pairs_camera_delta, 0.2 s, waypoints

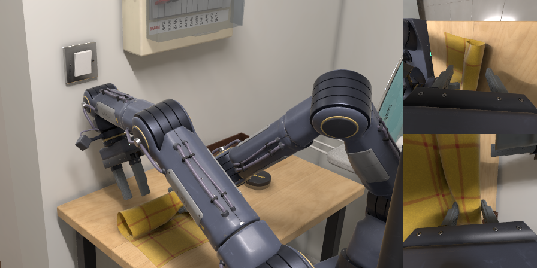R -54 155 1287, -53 38 76, -44 -89 14, 45. L -150 133 1231, 34 94 1, -60 21 77, 70. Base. Camera 722, 4 -91 -42

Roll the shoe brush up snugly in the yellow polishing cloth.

R: position x=+0 y=+0 z=+0 rotation rx=+5.3 ry=-1.7 rz=+4.8 grip=-6 | L: position x=+4 y=+1 z=+3 rotation rx=-0.3 ry=-0.3 rz=-0.6 | base forward=+0 left=+0 turn_left=+0.0
